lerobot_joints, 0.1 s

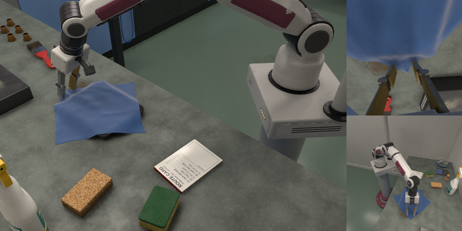R joints -6 55 59 -17 50 48, 771 15 892, 31 -19 -93, 54 84 1, 40. Camera 466 876 1523, -3 -75 -67, -100 5 -1
{"j1.pos": -5.9, "j2.pos": 55.1, "j3.pos": 58.7, "j4.pos": -16.9, "j5.pos": 50.1, "j6.pos": 47.9, "grip.pos": 28}

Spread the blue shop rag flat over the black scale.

{"j1.pos": -6.6, "j2.pos": 48.5, "j3.pos": 64.6, "j4.pos": -16.5, "j5.pos": 50.3, "j6.pos": 48.4, "grip.pos": 28}
